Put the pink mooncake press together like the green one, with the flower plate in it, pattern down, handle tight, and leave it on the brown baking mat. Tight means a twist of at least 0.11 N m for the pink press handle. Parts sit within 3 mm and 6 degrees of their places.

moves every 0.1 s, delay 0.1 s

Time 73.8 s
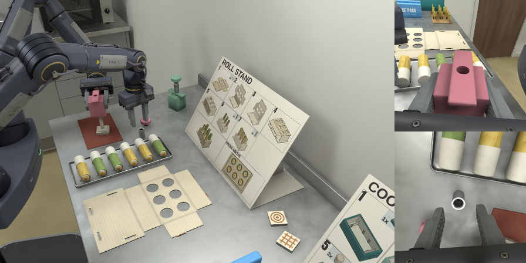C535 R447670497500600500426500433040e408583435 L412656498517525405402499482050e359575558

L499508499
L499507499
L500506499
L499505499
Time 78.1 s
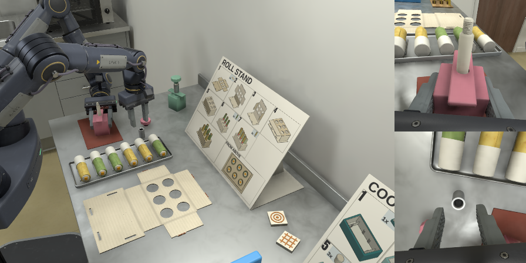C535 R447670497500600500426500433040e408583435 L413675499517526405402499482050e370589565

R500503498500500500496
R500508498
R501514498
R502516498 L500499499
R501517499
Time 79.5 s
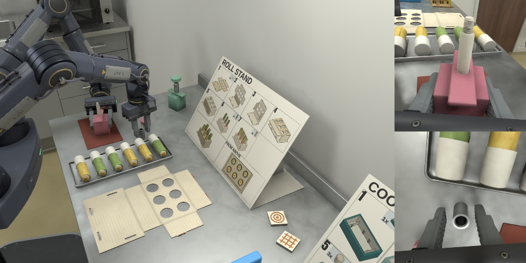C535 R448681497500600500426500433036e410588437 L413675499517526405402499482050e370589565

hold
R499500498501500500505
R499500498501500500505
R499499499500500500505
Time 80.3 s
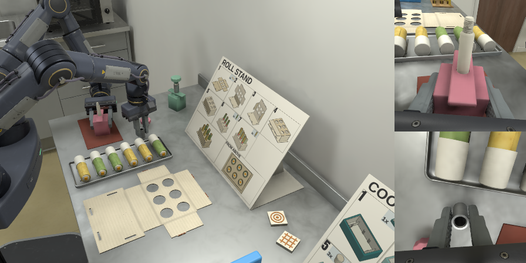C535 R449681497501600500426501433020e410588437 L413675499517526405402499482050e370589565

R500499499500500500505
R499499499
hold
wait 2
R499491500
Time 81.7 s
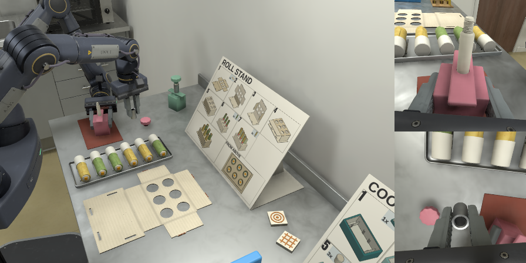C535 R442660498501600500421501439019e403578434 L413675499517526405402499482050e370589565

R475474505501505501500
R473480506500506500500
R470484506500506500500
R466489506500506500500
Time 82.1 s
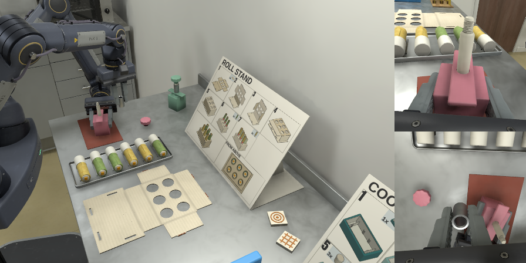C535 R433651500501600500417501444019e397572432 L413675499517526405402499482050e370589565

R465493506500506500500
R464496506500506500500
R465498507500505500500
R473498505500504500500
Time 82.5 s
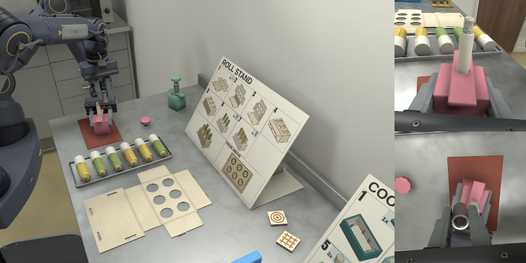C535 R417648503501600500412501452019e391567433 L413675499517526405402499482050e370589565

R482498502
hold
R497499499
hold
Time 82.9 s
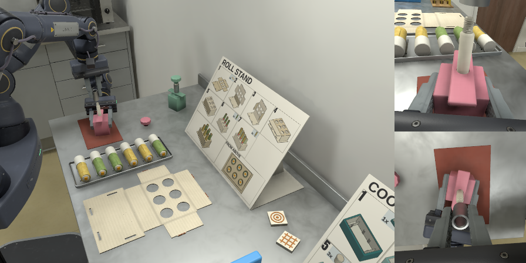C535 R411647505501600500411501455019e387565433 L413675499517526405402499482050e370589565

hold
R500500497
R501502496
R501503496501501500500
R499504497
R498505498500500500500
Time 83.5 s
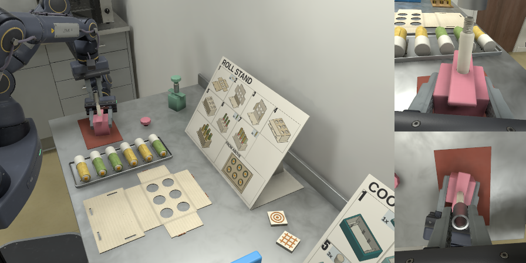C535 R412648504501600500411501455019e388565433 L413675499517526405402499482050e370589565

R499507499
R500507499
R500505499
hold
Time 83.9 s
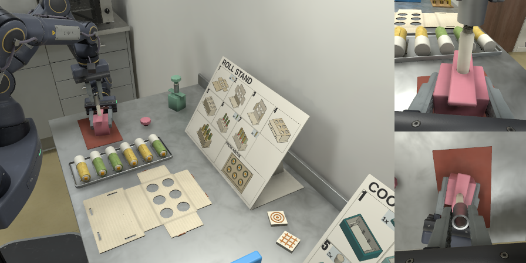C535 R412651504501600500411501455019e388566433 L413675499517526405402499482050e370589565

R499500499
R499500498
hold
hold
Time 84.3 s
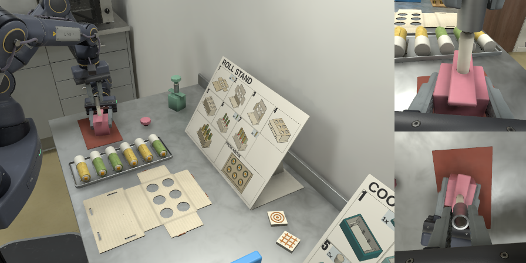C535 R412652504501600500411501455019e388566433 L413675499517526405402499482050e370589565

R499500499
R499502499
R499504499
R499505499
R500505500
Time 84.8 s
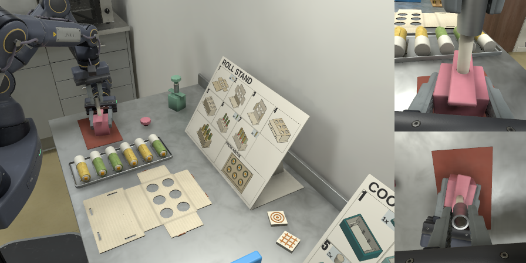C535 R412653504501600500411501455019e389566434 L413675499517526405402499482050e370589565

R500506499
R500508499
R499510498
R499510499
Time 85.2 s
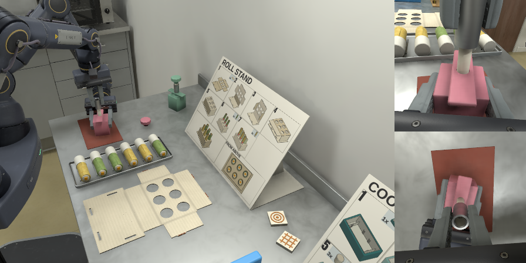C535 R412656504501600500411501455019e389567435 L413675499517526405402499482050e370589565

R499510499
R499509499
R499508498
R499506498
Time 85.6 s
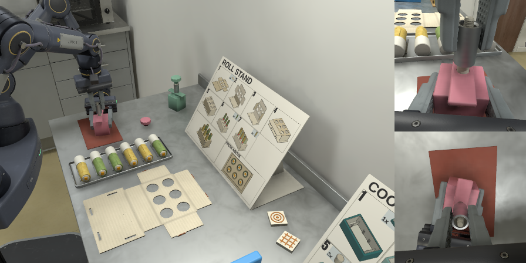C535 R412660504501600500411501455019e390568436 L413675499517526405402499482050e370589565

R498504498
hold
R499500499
hold
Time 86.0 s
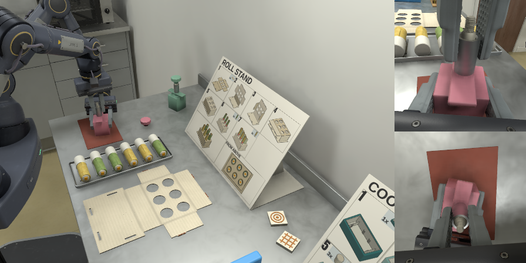C535 R412662504501600500411501455019e391568436 L413675499517526405402499482050e370589565

hold
R499499499500500500517
hold
hold
hold
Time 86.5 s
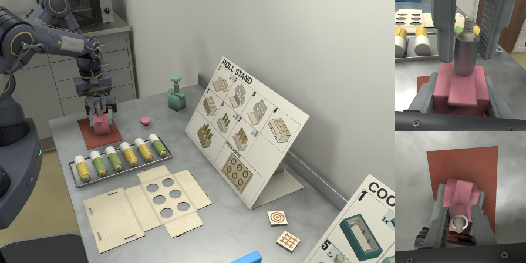C535 R412662504501600500411501455034e391568436 L413675499517526405402499482050e370589565

hold
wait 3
R499489499500499500504
R500479500500497500514
R501471500501493500500
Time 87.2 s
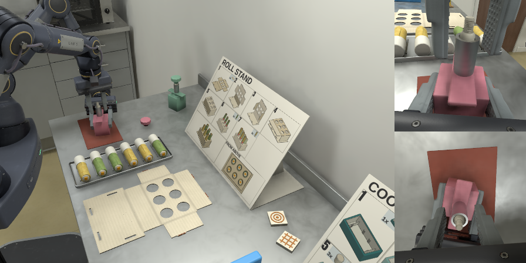C535 R412660504501600500411501454036e391568436 L413675499517526405402499482050e370589565

R503473499500488500500
R510478501500484500500
R515485503500482500506
R517492503500482500500
